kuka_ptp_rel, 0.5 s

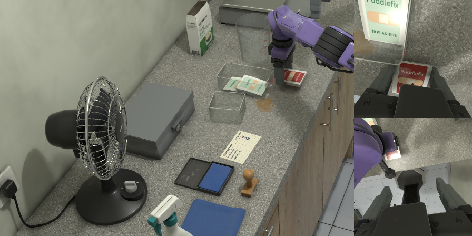R joints 145 29 56 93 102 107 -165, 472 -127 259, 0 0 -100, 0 -100 0, 94. L joints 112 -7 51 58 -23 -83 74, 568 -43 37, 0 0 -100, 0 -100 0, 72. Torso joints 744. Camera 6 1448 1229, 43 -63 -64, -88 -45 -15

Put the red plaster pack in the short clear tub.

R: PTP_REL {A1 -0.01, A2 -0.08, A3 0.01, A4 -0.11, A5 0.01, A6 0.06, A7 -0.06}
L: PTP_REL {A1 11.10, A2 7.80, A3 -0.26, A4 12.47, A5 -2.89, A6 3.53, A7 2.03}
L: GRIP(68.9)
